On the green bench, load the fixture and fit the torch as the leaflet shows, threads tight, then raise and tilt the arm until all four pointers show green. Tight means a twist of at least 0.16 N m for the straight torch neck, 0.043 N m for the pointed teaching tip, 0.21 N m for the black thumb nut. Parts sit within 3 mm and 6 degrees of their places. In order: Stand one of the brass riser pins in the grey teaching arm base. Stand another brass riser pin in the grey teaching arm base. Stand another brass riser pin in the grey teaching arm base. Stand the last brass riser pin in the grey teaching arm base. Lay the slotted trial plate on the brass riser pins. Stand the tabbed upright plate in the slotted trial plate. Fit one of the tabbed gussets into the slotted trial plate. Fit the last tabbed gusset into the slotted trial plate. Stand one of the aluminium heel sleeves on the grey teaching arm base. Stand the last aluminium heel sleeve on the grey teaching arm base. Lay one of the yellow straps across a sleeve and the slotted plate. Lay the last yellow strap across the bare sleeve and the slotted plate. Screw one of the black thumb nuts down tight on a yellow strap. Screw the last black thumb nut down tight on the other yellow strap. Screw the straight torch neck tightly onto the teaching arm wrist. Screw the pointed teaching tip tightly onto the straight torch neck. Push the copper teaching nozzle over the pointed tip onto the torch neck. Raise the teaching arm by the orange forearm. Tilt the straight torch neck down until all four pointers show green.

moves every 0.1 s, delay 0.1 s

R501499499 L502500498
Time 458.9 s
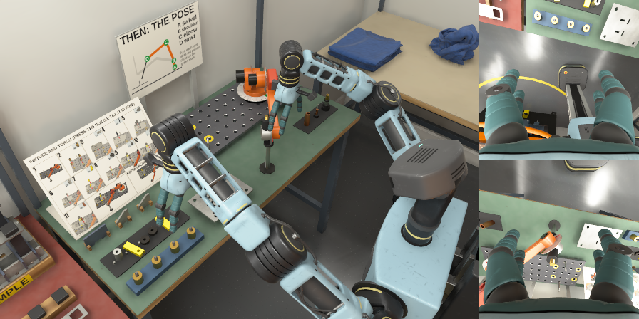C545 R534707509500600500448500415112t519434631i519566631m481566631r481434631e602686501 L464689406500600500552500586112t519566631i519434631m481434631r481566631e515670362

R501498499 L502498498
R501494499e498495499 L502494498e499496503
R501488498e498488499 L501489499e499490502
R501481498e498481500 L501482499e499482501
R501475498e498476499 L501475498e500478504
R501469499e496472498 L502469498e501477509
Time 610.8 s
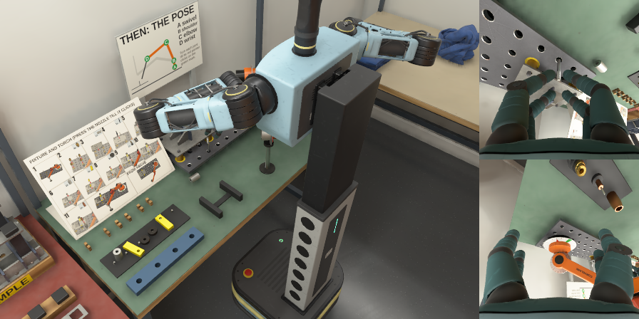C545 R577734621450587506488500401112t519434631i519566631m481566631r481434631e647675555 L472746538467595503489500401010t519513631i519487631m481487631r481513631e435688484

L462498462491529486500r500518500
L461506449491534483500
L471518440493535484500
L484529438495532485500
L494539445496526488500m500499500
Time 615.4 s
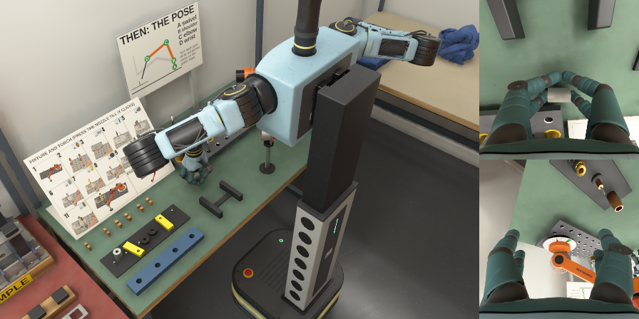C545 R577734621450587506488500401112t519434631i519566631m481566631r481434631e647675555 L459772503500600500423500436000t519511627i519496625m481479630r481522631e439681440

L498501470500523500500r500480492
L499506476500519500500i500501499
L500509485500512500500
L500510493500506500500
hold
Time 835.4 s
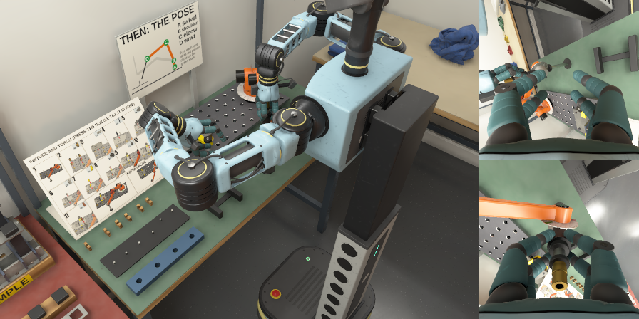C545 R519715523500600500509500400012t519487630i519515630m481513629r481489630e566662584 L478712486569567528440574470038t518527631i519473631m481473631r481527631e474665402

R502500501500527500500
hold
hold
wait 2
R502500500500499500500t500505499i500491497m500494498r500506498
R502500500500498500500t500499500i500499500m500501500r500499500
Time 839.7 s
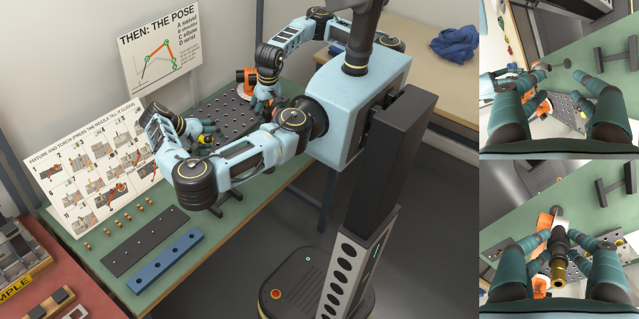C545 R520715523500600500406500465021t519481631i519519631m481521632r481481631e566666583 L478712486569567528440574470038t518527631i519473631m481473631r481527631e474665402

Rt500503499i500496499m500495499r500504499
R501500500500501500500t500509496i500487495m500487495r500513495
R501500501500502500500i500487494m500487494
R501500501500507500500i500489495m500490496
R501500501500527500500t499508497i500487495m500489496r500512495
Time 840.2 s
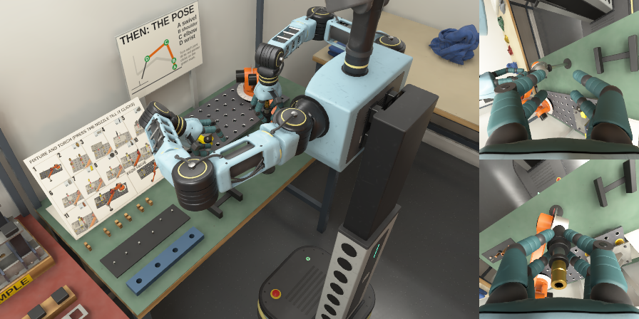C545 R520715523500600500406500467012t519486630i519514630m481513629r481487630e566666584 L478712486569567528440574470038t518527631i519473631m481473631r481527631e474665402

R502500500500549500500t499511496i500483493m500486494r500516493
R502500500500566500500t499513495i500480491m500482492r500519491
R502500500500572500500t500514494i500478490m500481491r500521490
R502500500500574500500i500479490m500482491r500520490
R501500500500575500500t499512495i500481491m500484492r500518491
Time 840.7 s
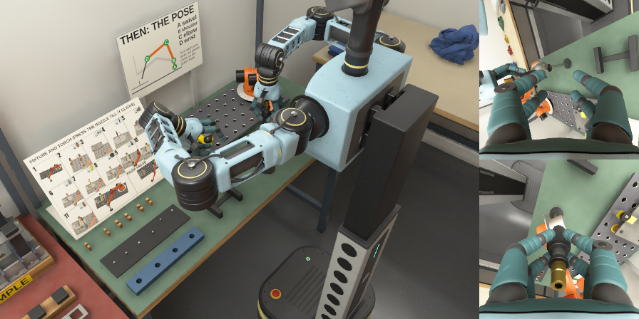C545 R520715523500600500410500543009t519487630i519512630m481511629r481488630e566666583 L478712486569567528440574470038t518527631i519473631m481473631r481527631e474665402

R501500500500575500500t499511496i500482492m500485493r500517492
R501500500500575500500t499510496i500483492r500516492
R502500500500575500500i500484493m500486494r500515493
R502500500500575500500t499509496m500487494e502496501
R502500500500575500500t499509497i500485494r500515494
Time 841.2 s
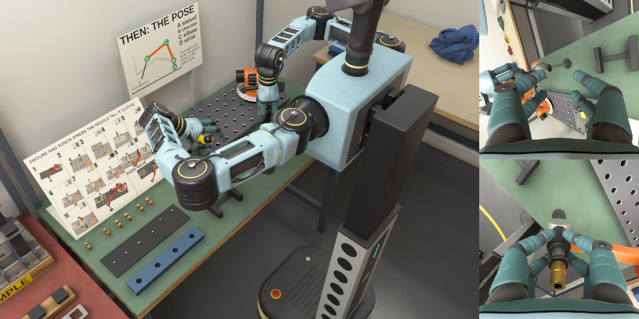C545 R520715523500600500497500600009t519487630i519513630m481511629r481488630e566665584 L478712486569567528440574470038t518527631i519473631m481473631r481527631e474665402

R501500500500575500500m500488495r500514494
R501500501500575500500
R501500501500574500500t499509497i500486494
R501500501500574500500t499508497i500487494m500489495r500513494
R501500501500575500500i500488495m500490496r500512495
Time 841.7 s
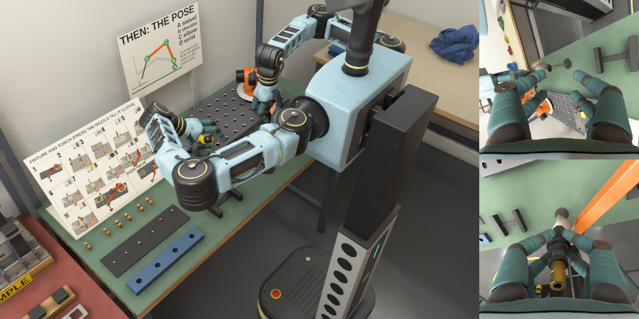C545 R520716522500600499588500548009t519487630i519513630m481512629r481487630e566664584 L478712486569567528440574470038t518527631i519473631m481473631r481527631e474666402

R502500501500575500500t499507497r500511495
R502500501500575499500i500489495m500491496
R502500501500575499500r500511496
R502500501500575500500
R502500501500575500500i500487494m500489495r500512495
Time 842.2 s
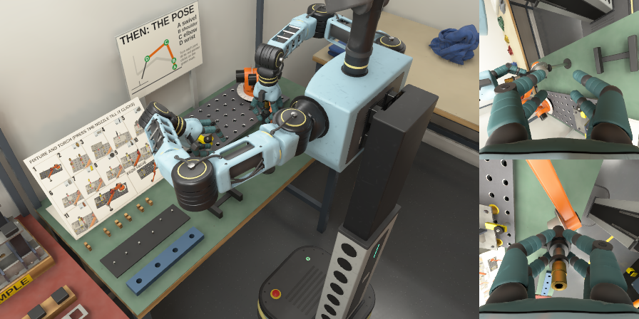C545 R519716522500600500582500443010t519487630i519513630m481512630r481488630e566663584 L478712486569567528440574470038t518527631i519473631m481473631r481527631e474666402

R502500501500575500500t500508497i500486494m500488495r500512495
R502500501500575500500
R501500501500571500500
R501500501500550500500
R502500501500527500500
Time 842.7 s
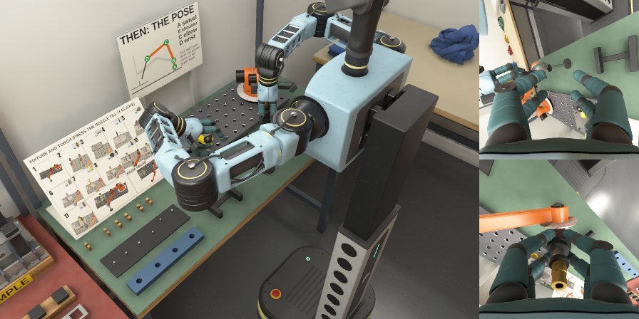C545 R520716523500600500489500401009t520488630i519513630m481512630r481488630e566662584 L478712486569567528440574470038t518527631i519473631m481473631r481527631e474666402

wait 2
Rt499507498i500487495
hold
R502500501500499500500t499503499i500493498m500494498r500506498
Rt500500499i500499500m500499500r500499500
R501500501500497500500t500498500i500502500m500502500r500498500
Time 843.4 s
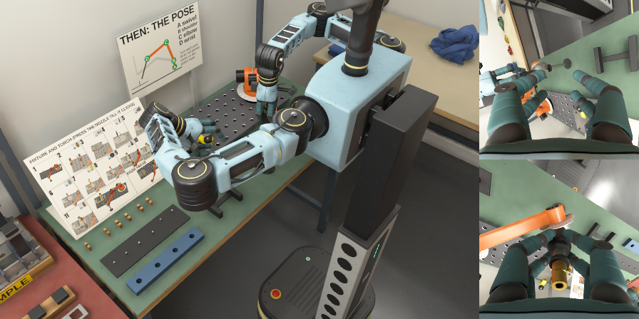C545 R520716523500600500475500403010t519488630i519514630m481512630r481488630e566662584 L478712486569567528440574470038t518527631i519473631m481473631r481527631e474666402

R501500501500494500500t500496500i500504500m500504500r500496500
R501500501500481500500t500492500i500507499m500508500r500492500
R501499500500459500500t499490501i500508500m500510501r500490501
R502498500500440500500i500508500m500510501r500493501
R502498499500430500500t499497501i500504501m500506501
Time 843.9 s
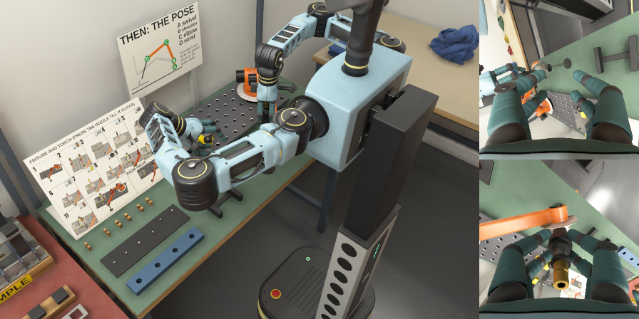C545 R519716523500600500496500400024t519480630i519520630m481519630r481481630e566662584 L478712486569567528440574470038t518527631i519473631m481473631r481527631e474666402

R502499500500427500500i500501500m500501500
R502499500500426501500i500499500m500499500
R502500500500426501500i500499500
R502500500500426501500
R501500500500426500500
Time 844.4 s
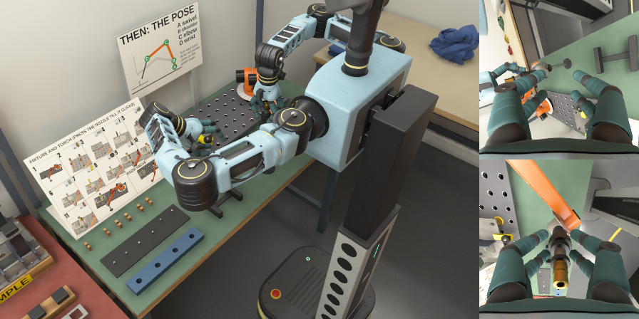C545 R520715523500600500585500447030t518477631i519524631m481524631r481477631e566663584 L478712486569567528440574470038t518527631i519473631m481473631r481527631e474666402

R501499500500426500500
R502499500500426500500
R502499500500425500500
R502500500500425501500
R502500500500426501500
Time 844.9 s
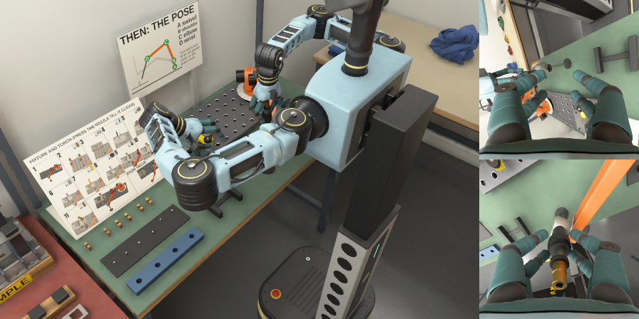C545 R519715523500600500586500551030t518477631i519523631m481523631r481477631e566664584 L478712486569567528440574470038t518527631i519473631m481473631r481527631e474666402

R502500500500426501500
R502500500500426500500
R501499500500426500500
R501499500500426500500
R501499500500426500500
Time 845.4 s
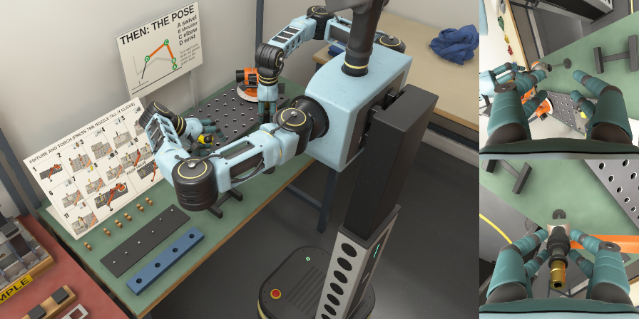C545 R520715523500600500494500600030t518477631i519523631m481523631r481477631e566665584 L478712486569567528440574470038t518527631i519473631m481473631r481527631e474666402

R502500500500425500500
R502500500500425500500
R502500500500426500500
R501499501500426500500
R501499500499426500500
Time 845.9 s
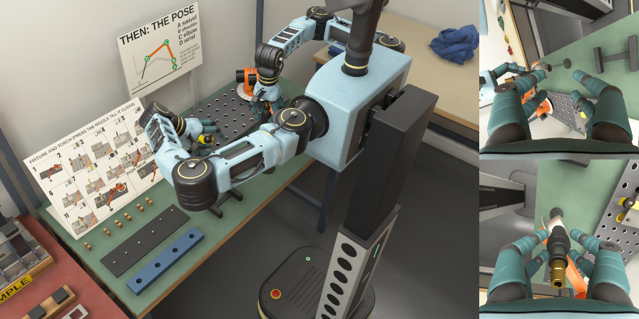C545 R520715523500600500408500540030t518477631i519523631m481523631r481477631e566665583 L478712486569567528440574470038t518527631i519473631m481473631r481527631e474666402

R501499500499439500500
R502500500500462500500
hold
hold
hold
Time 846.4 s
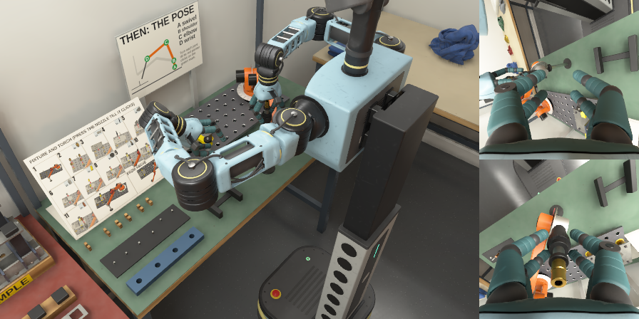C545 R519715523500600500406500465030t518477631i519523631m481523631r481477631e566666584 L478712486569567528440574470038t518527631i519473631m481473631r481527631e474666402

hold
Rt500505500i500495500m500495500r500505500
Rm500491500
Rt500505500m500496500r500505500
R502499500500501501500t500505500i500495500m500496500r500505500
Rt500505500i500495500m500497500r500505500
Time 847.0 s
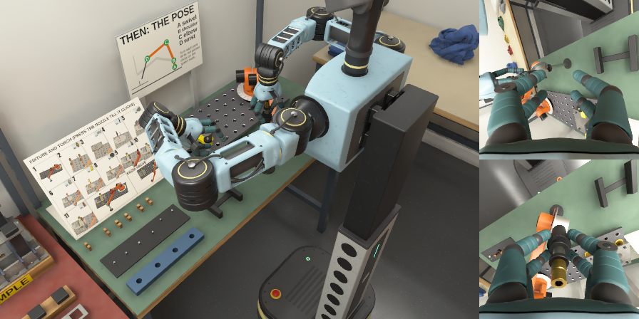C545 R520715523500600500406500465021t518481631i519519631m481517631r481481631e566666583 L478712486569567528440574470038t518527631i519473631m481473631r481527631e474666402

R501500500500502500500t500501500i500499500m500499500r500501500
R501500500500502500500t500506497i500490496m500490496r500510496
R501500500500506500500t500508496i500487494m500487495r500512494
R501500500500525500500i500489496m500490496r500510496
R502501500499548500500t500509497i500487495m500489496r500511496
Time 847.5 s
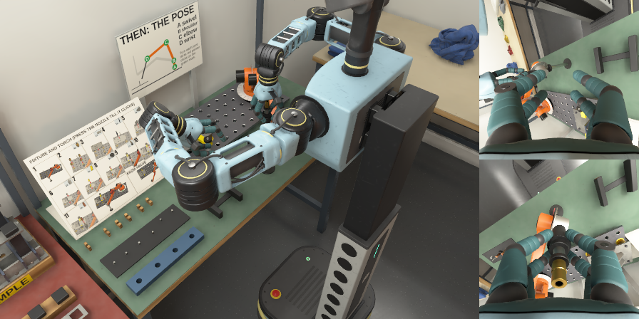C545 R520715523500600500405500468015t519484630i519516630m481514630r481486630e566666583 L478712486569567528440574470038t518527631i519473631m481473631r481527631e474666402

R502500500499564500500t500512495i500483493m500486494r500514494
R502500500500571500500t500514494i500479490m500483492r500517492
R501500500500572500500t500516493i500476489m500481491r500519491
R501500499500573500500t499517493i500474487m500481490r500520490
R501500499500573500500t499518492i500473486m500481490r500519490
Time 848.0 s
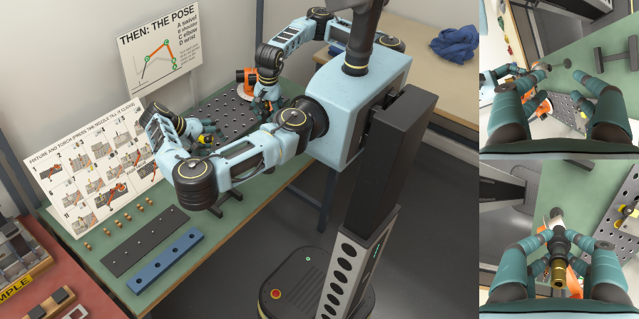C545 R520716523500600500413500550014t519485630i519515630m481510629r481490629e566666584 L478712486569567528440574470038t518527631i519473631m481473631r481527631e474666402

R502500500500573500500t499517492i500475487m500483491r500518491
R502500500500573500500t499516493m500484492r500516492
R501500500500573500500t499515493i500476488m500485492r500515492
R501500501500573500500e498496499
R501500501500573500500i500477488
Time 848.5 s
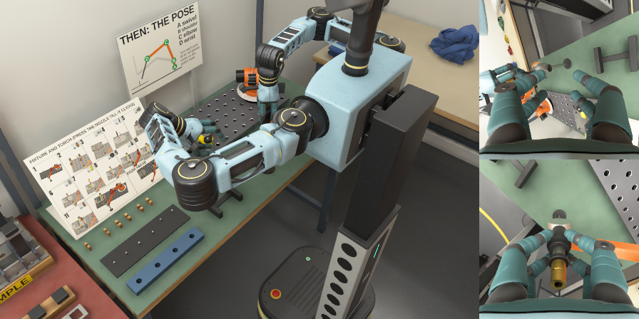C545 R520716523500600499503501600014t519485630i519515630m481509628r481491629e566666584 L478712486569567528440574470038t518527631i519473631m481473631r481527631e474666402

R501500501500573499500
R501500502500573499500
R501500502500573499500
R502500502500570500500t499517493i500475487r500516492
R502500502500558500500
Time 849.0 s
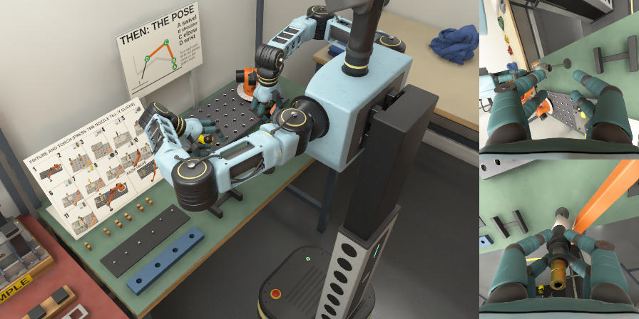C545 R519716522500600500589500545014t519485630i519515630m481509628r481491629e566665584 L478712486569567528440574470038t518527631i519473631m481473631r481527631e474665402

R502500503500543500500
R502500503500532500500
R502500503500528500500
R502500503500527500500
R502500503500526500500
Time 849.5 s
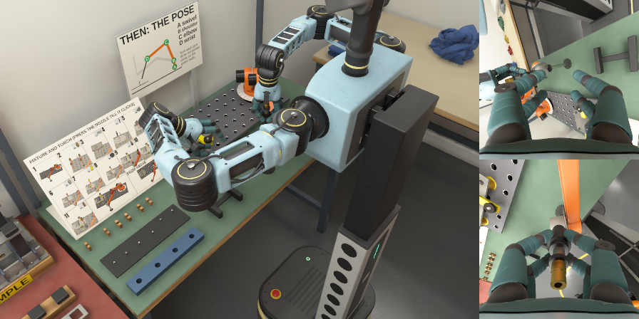C545 R519716522500600500598500481013t519485630i519515630m481509629r481491629e566664584 L478712486569567528440574470038t518527631i519473631m481473631r481527631e474665402

R502500503500526500500
R502500503500526500500
R502500503500527500500r501514493
R502500502499526500500
R502500502499521500500
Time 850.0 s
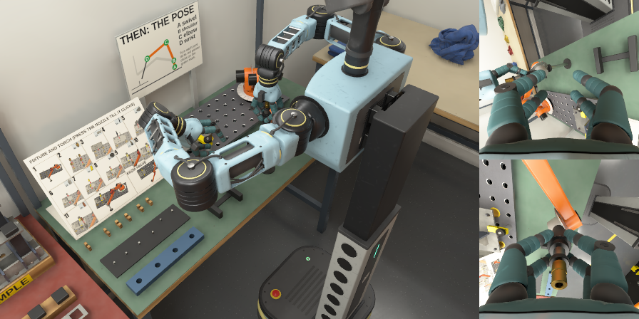C545 R519716522500600500584500445013t519485630i519515630m481510629r481492628e566664584 L478712486569567528440574470038t518527631i519473631m481473631r481527631e474665402

R502500502499515500500t500516493r501512494
R502500501500494500500
Rt500517492r501509495
Rt499516493i500477488m500482490r500516490
hold
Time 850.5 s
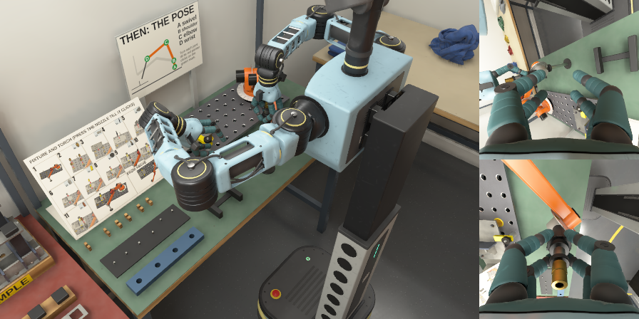C545 R519716522500600500578500438013t520485629i519515630m481508628r481493628e566664584 L478712486569567528440574470038t518527631i519473631m481473631r481527631e474665402

hold
R502499502500504500500
R502499503500508500500
R502499504500511501500
R502499504500511501500
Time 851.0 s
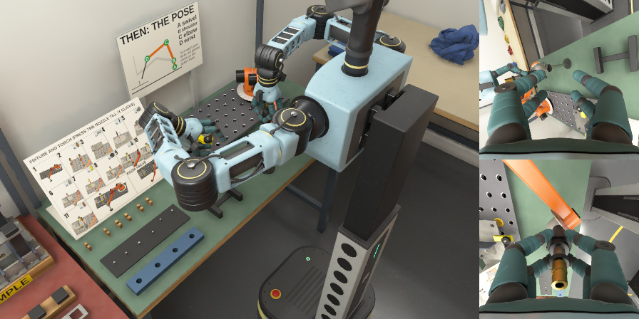C545 R519716522500600500576500435013t520486629i519515630m481508628r481494628e566664583 L478712486569567528440574470038t518527631i519473631m481473631r481527631e474665402

R502500503500508501500
R502500503500505500500
hold
Rt499515494i500477489r500514492
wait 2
R502500501500500500500
hold
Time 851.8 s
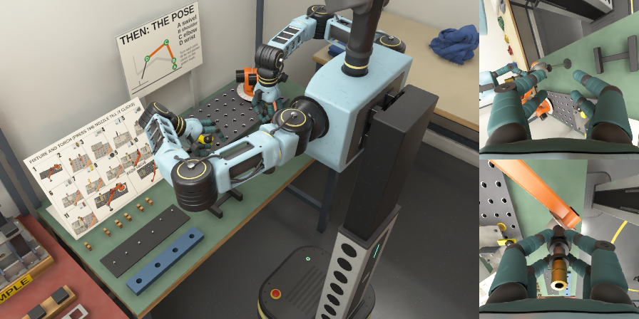C545 R519716522500600500571500430013t520485630i519514629m481508628r481495627e566664584 L478712486569567528440574470038t518527631i519473631m481473631r481527631e474665402

hold
hold
R502500502500502500500t499514494i500479490m500485491r500512492
R502500503500503500500t499505498i500490496m500496497r500501498
R502500504t499492501i500506501m500512502r500485503
R502497504500503500500t499486502i500514502m500520504r500477504
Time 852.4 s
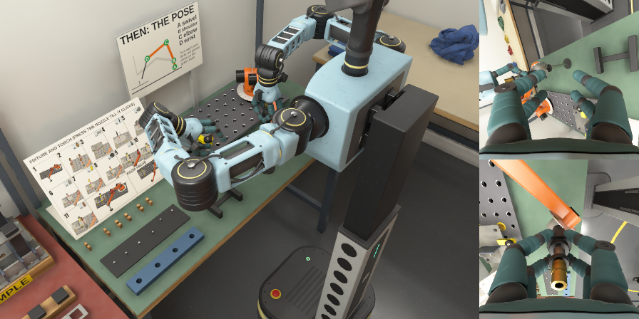C545 R519716522500600500572500430013t520485630i519514629m481509628r481494627e566664583 L478712486569567528440574470038t518527631i519473631m481473631r481527631e474665402

R502484504t499486502i500516502m500522504r500474504
R503467504t499489501i500515501m500515502r500473503
R503448502t500497500i500506500m500506500r500490501
R506438503i500501500r500499500
R517446516i500498500e520466509
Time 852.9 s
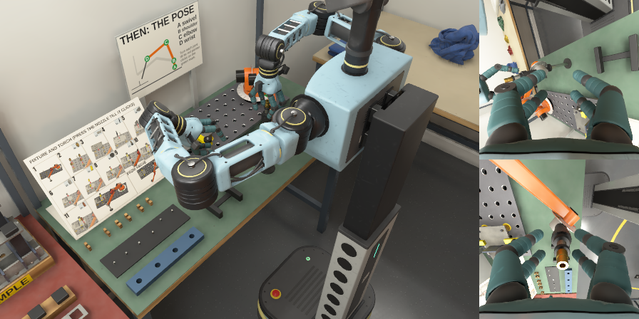C545 R520707524500600500570500428045t518469631i519531631m481530632r481468631e566660584 L478712487569567528440574470038t518527631i519473631m481473631r481527631e474665402

R530463533e539475522
R541482549
R547495558500499500500
R548502560
R548505559
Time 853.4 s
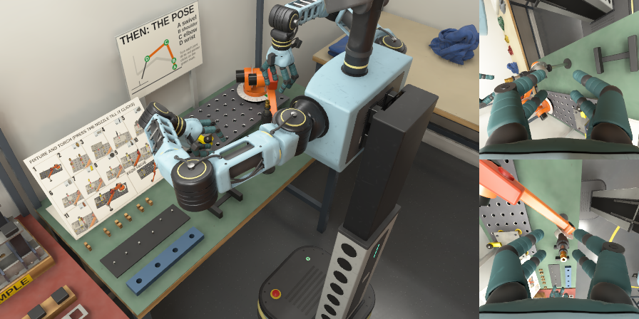C545 R531692537499600500570501428043t519470631i519529631m481529631r481470631e583652593 L478712486569567528440574470038t518527631i519473631m481473631r481527631e474665402

R548507557
R548509557501499498500
R547514557
R547520557
R546527555501499499500
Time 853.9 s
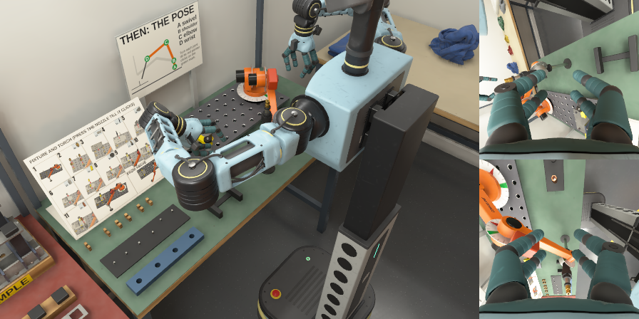C545 R550695562499600500570501429043t519470631i519529631m481529631r481470631e616659599 L478712486569567528440574470038t518527631i519473631m481473631r481527631e474665402

R544533553
R541540548
R538546545501499499500
R534553540
R531557537
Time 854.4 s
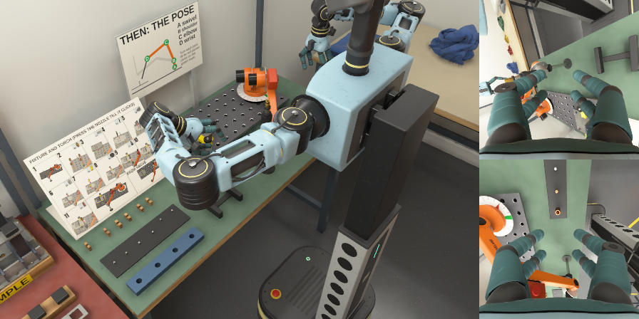C545 R568710584499600499571500429042t519470631i519529631m481529631r481470631e644664590 L479712486569567528440574470038t518527631i519473631m481473631r481527631e474665402

R529560535
R528561532
R523559526
R517555518
R510549510
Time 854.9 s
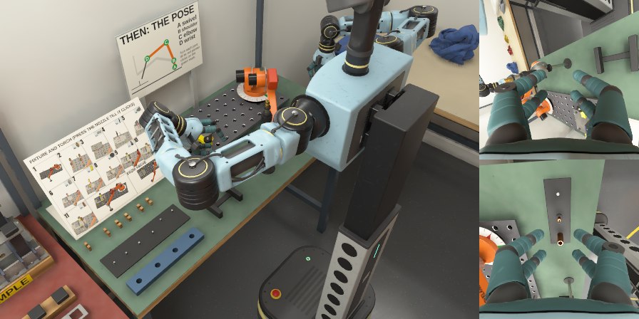C545 R579735599500600499571499429042t519470631i519529631m481529631r481471631e653665583 L478712486569567528440574470038t518527631i519473631m481473631r481527631e474665402

R506544504
R503539500501499500500
R502533499
R501522499
hold
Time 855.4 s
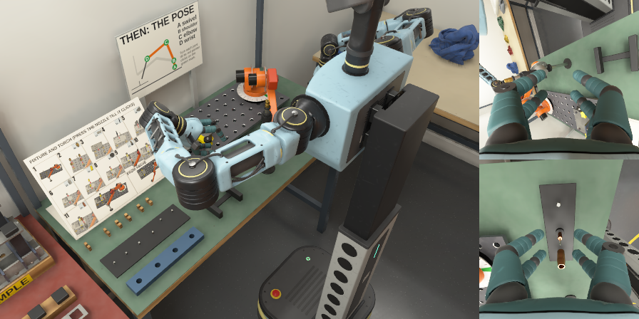C545 R581753601500600500571500430042t519470631i519529631m481529631r481471631e650668585 L478712486569567528440574470038t518527631i519473631m481473631r481527631e474665402

hold
hold
hold
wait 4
R500500498
R499500498
